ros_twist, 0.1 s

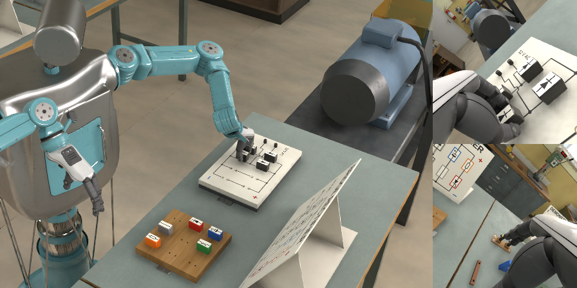R 402 -181 304, 0 0 -100, 100 0 0, 96, tips 15 -12 123, 21 106 124, 4 106 125. L 386 468 57, 0 0 -100, 18 -98 0, 16, tips 15 -31 124, 21 -62 126, 4 -63 126. Base. Camera 1324 -829 1297, -50 62 -60, 75 66 5

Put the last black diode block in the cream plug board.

right_twist: {linear: {x: 0.000, y: 0.000, z: 0.000}, angular: {x: 0.00, y: 0.00, z: 0.00}}
right_gripper: {position: 0.096}
right_thumb: {thumb_x: 0.000, thumb_y: 0.000, thumb_z: 0.000}
right_index: {index_x: 0.000, index_y: 0.000, index_z: 0.000}
right_middle: {middle_x: 0.000, middle_y: 0.000, middle_z: 0.000}
left_twist: {linear: {x: 0.000, y: 0.000, z: -0.036}, angular: {x: 0.00, y: 0.00, z: 0.00}}
left_gripper: {position: 0.001}
left_thumb: {thumb_x: 0.000, thumb_y: 0.000, thumb_z: 0.000}
left_index: {index_x: 0.000, index_y: 0.000, index_z: 0.000}
left_middle: {middle_x: 0.000, middle_y: 0.000, middle_z: 0.000}
cmd_vel: {linear: {x: 0.000, y: 0.000}, angular: {z: 0.00}}
